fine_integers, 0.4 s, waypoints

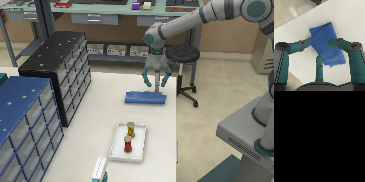R 513 249 69, -8 5 -100, 16 99 4, 58, tips 0 -39 178, 34 20 178, -33 19 178. Camera -307 1006 818, 65 -50 -57, -61 -79 -1
51281,24901,6866,-2410,-30489,-685,5825,0,-3887,17845,3431,1982,17803,-3313,1920,17840

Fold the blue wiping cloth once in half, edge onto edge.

53185,23006,5521,-1067,-29857,-1277,4149,0,-2931,17842,2588,1534,17807,-2517,1397,17796
